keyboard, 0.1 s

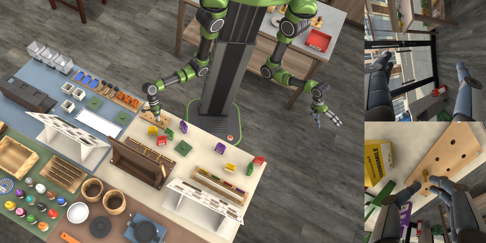R -21 1736 998, 13 99 4, -29 0 96, 15, tips 0 -16 145, 12 16 147, -12 15 146. L 975 1542 880, 55 50 -67, -31 87 38, 126, tips 0 75 145, 12 -74 147, -12 -74 147. Base. Camera 2602, 7 87 49, 100 -8 0

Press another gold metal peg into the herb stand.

R> f5
